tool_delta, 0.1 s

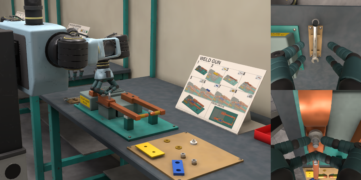R -134 515 1694, 9 99 -14, 84 0 55, 17, tips 19 -17 108, 19 16 108, -19 6 108, -19 -6 108. L -318 481 1945, 1 100 4, -54 -3 84, 49, tips 19 33 131, 19 -32 131, -19 -32 131, -19 33 131. Base. Camera 611, 0 27 96, 100 -1 0

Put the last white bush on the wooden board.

R496500477500500500485t500503499i500496498m500498498r500502498 L500500500500500500501t500500500i500500500m500500500r500500500
